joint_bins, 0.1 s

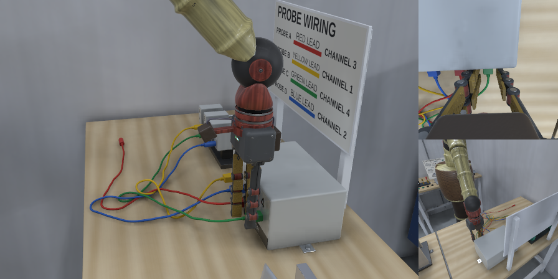R joints 25 61 24 51 0 44 -12, 697 -310 67, -2 1 -100, -22 -98 0, 31. Torso joints 411. Camera 324 -892 515, 41 82 -40, 89 -45 0

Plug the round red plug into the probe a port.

128 124 129 131 128 128 128 60 128
